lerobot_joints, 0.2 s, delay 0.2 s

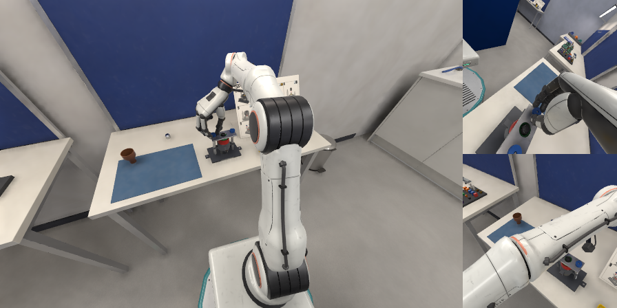R joints 5 24 74 -5 118 -150, 595 77 148, 0 0 -100, -26 97 0, 15, tips 23 47 177, 34 84 178, 9 82 177, -14 61 79, -31 59 72. Torso joints 364. Camera 20 136 592, 68 -17 -72, -25 -97 0
{"j1.pos": 4.5, "j2.pos": 23.6, "j3.pos": 73.6, "j4.pos": -4.7, "j5.pos": 117.5, "j6.pos": -149.8, "grip.pos": 11, "thumb_x.pos": 23.1, "thumb_y.pos": 46.8, "thumb_z.pos": 176.6, "index_x.pos": 33.7, "index_y.pos": 83.5, "index_z.pos": 177.9, "middle_x.pos": 8.8, "middle_y.pos": 82.3, "middle_z.pos": 176.9, "ring_x.pos": -14.4, "ring_y.pos": 61.2, "ring_z.pos": 79.4, "little_x.pos": -31.0, "little_y.pos": 59.4, "little_z.pos": 71.9, "t1.pos": 363.7}

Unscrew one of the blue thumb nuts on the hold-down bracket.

{"j1.pos": 4.4, "j2.pos": 23.6, "j3.pos": 73.3, "j4.pos": -5.2, "j5.pos": 118.1, "j6.pos": -149.5, "grip.pos": 11, "thumb_x.pos": 23.0, "thumb_y.pos": 45.7, "thumb_z.pos": 176.5, "index_x.pos": 33.9, "index_y.pos": 84.7, "index_z.pos": 178.0, "middle_x.pos": 9.0, "middle_y.pos": 83.8, "middle_z.pos": 176.9, "ring_x.pos": -14.8, "ring_y.pos": 61.3, "ring_z.pos": 79.3, "little_x.pos": -30.2, "little_y.pos": 59.0, "little_z.pos": 72.5, "t1.pos": 363.8}
